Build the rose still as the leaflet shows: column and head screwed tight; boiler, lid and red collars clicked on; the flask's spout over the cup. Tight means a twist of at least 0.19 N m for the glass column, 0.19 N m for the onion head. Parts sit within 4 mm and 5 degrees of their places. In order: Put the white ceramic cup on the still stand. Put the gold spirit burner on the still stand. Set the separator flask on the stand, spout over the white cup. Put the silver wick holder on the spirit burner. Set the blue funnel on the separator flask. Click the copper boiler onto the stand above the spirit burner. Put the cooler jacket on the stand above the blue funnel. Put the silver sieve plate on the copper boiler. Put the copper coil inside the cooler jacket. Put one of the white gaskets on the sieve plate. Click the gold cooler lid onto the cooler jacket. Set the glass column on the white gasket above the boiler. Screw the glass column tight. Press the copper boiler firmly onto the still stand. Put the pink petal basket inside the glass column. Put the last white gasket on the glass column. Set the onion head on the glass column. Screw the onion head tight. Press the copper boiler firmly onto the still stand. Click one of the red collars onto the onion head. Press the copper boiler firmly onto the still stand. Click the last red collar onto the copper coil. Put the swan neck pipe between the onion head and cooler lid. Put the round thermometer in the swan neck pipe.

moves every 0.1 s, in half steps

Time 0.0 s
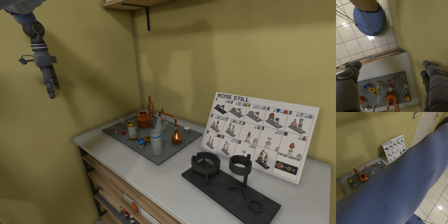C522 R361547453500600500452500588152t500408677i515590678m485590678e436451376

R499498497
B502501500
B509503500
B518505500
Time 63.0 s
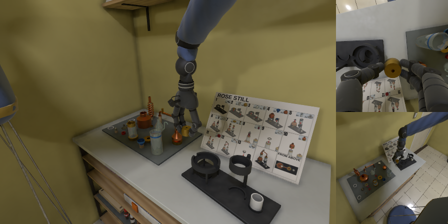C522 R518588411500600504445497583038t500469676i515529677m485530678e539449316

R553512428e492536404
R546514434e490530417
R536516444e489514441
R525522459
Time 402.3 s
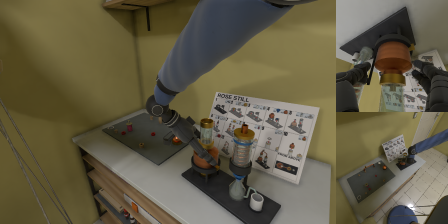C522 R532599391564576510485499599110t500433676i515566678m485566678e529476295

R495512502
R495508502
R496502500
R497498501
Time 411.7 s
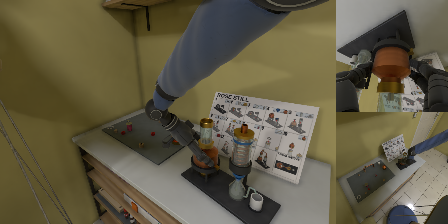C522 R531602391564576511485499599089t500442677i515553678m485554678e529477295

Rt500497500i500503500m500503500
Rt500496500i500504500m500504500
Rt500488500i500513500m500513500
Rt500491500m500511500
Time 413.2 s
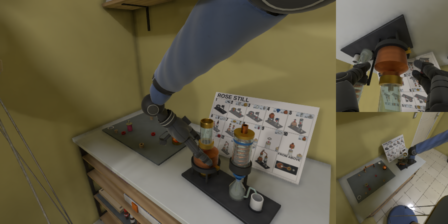C522 R527597391563577512484498599112t500432677i515566678m485566678e529478294

R465458494498500508500t500502500i500499500m500499500
R464454496496498512500t500501500
R463454497495498515500t500504500i500497500m500496500
R465460503494496521500t500505500i500496500e509474500
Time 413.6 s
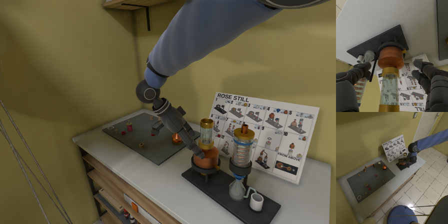C522 R520588390554583512482498598107t500434677i515564678m485564678e529477293

R468468511492494525500t500502500e510468498
R469476518491492527500t500503500i500495500m500496500
R465480525490490529500i500495500m500495500
R463488533492486530500i500495500m500495500
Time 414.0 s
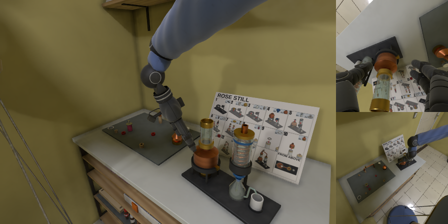C522 R513584394537593510475500597099t500438677i515559678m485560678e530472295

R464494540493486528500t500506500i500495500m500495500
R462498546492486525500t500509500i500495500m500495500e510494534
R455496549493486523500t500510500i500495500m500495500e515484550
R453496555495488520500t500508500i500495500m500495500e517480560
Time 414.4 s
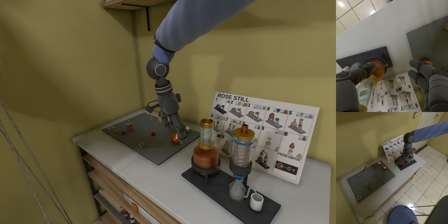C522 R505584403519598508465499594085t500447677i515554678m485554678e533470303

R452500557495490515500t500507500i500495500m500495500e517480569
R447500561496490512500t500504500i500495500m500495500e511488577
R445500566497490510500t500504500i500495500m500491500e511484586
R443502570498490508500t500505500i500495500m500495500e507492590
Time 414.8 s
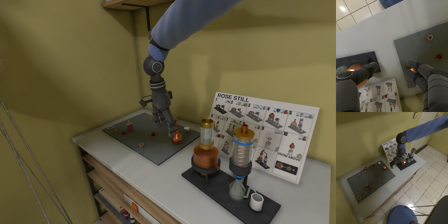C522 R494585417511599507458498591072t500452677i515548678m485547678e536467321

R444502573498490508500i500495500m500495500e501496592
R442504572496490507500t500505500i500495500m500495500e496502589
R440504571496490507500t500505500i500492500m500495500e494496593
R439502570499492506500t500505500i500495500m500495500e490500589
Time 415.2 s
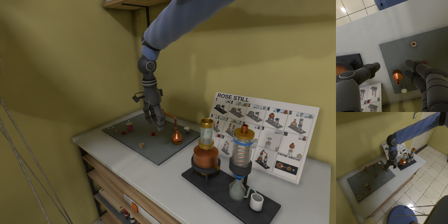C522 R482587432505600505452498588060t500458677i515541678m485542678e535467342

R441500569499492506500t500505500i500495500m500495500e487508581
R442502567499490506500t500505500i500495500m500495500e482514576
R442506567499490506500t500505500i500495500m500495500e480512577
R443508570499492506500t500505500i500495500m500495500e479488588
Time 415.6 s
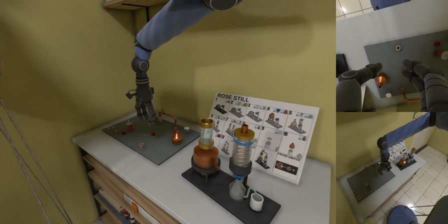C522 R470588447500600504447497584049t500464677i515536678m485536678e531468361

R445508571497494505500t500505500i500495500m500495500e475486590
R447508572498494504500t500504500i500495500m500495500e471502582
R446512569501494503500t500504500i500495500m500495500e468516573
R447512567502494501500t500501500i500499500m500499500
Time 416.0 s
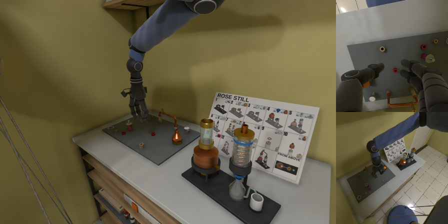C522 R458591462498600503443496582039t500469677i515530678m485531678e525468380

R445512566t500506498i500497499m500496499
R445510566501496498500t500502500i500497500m500497500
R446512569501496498500t500504499m500497499
R445514571502496501500t500508498i500493499m500493499e453514568
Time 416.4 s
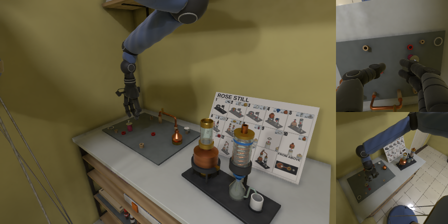C522 R447594477498600502440497580032t500473676i515528678m485528677e516472396

R445516566502496501500t500500501i500499500m500499500
R452518561501496498500t500504499i500496499m500496499
R457522555501496498500t500497502i500500501m500500501
R469518545t500501500i500499500m500499500
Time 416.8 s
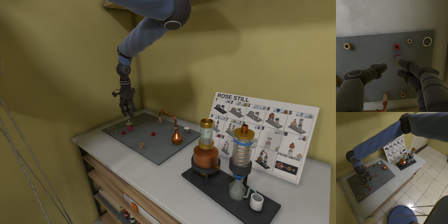C522 R438599490498600502438497578026t500476676i515525678m485525677e505475410

R476514535502498501500t500498501i500500501m500500501
R483510521
R488508512
hold
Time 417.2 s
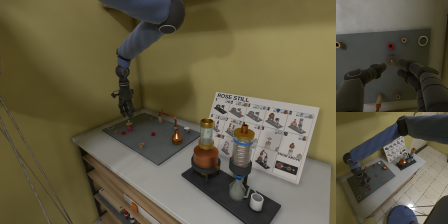C522 R435601494497600503438496578027t500475676i515525678m485525678e501477414

hold
hold
hold
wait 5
R499500497
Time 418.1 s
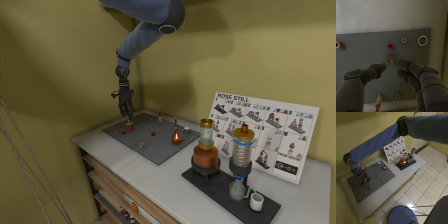C522 R435601494497600503438496578027t500475676i515525678m485524678e501478414

hold
hold
hold
R497502501501500498500
R497506501
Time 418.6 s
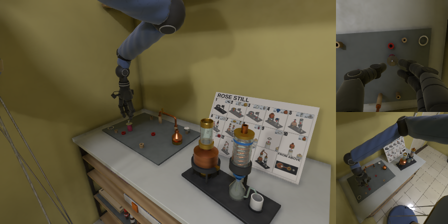C522 R435602494497600503438496578027t500475676i515525678m485524678e501478414

R496512498t500503499i500497499m500498499
R499516497t500503500i500497500m500497500
R499520497499500497500t500503499i500497499
R499522497t500508497i500494498m500494498
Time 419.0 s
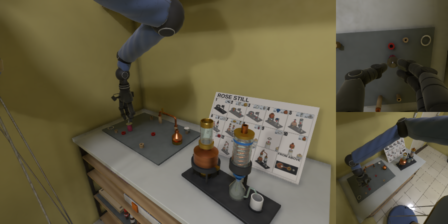C522 R436606494498600503438497578023t500477676i515522678m485522678e500480414

R496520498t500501500i500499500m500499500e494508504
R498514499t500505499i500496499m500497499
R498508499t500498502i500500501m500500501
R498504499t500503500i500497500m500497500
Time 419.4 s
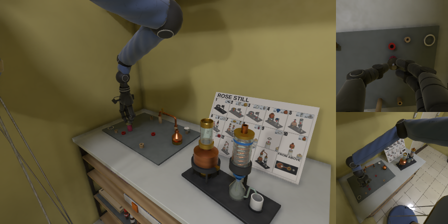C522 R436610493499600503438497578015t500481675i515519677m485519677e499481414

Rt500498501i500501501m500500501
Rt500504499i500497499m500497499
Rt500497501i500501501m500501501
hold
Rt500497501i500502501
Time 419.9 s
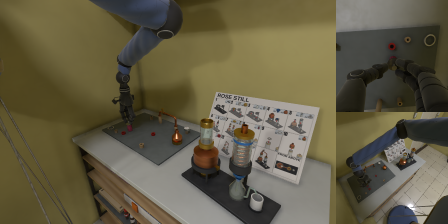C522 R436610493499600503438497578017t500479676i515519678m485519678e499482414

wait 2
R496498498
R496498500t500504500i500496500m500495500
Ri500495500
Rt500504500i500495500m500494500
Rt500504500i500495500m500494500
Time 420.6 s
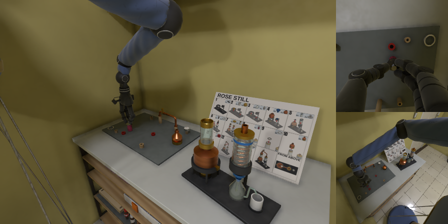C522 R435610493499600503438497578010t500483676i515515678m485515678e499482414

Rt500504500i500495500m500494500
Rt500504500i500495500m500494500
Rt500504501i500494500m500495500
Rt500502501
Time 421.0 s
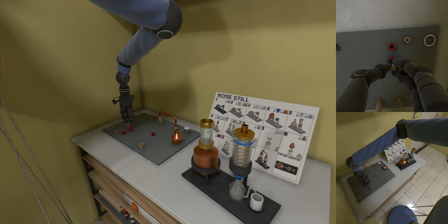C522 R435610493499600503438497578000t500487677i515510679m485509679e499482414

Rt500501499i500498499m500498499
hold
Rt500504499i500497499m500496499
Rt500504499m500496499
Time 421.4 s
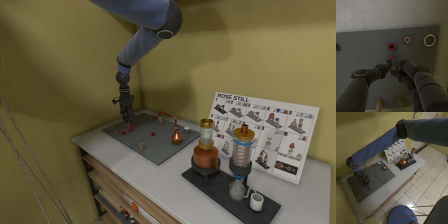C522 R436610493499600503438497578000t500487677i515509678m485508678e499482414

hold
hold
hold
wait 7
R498496499
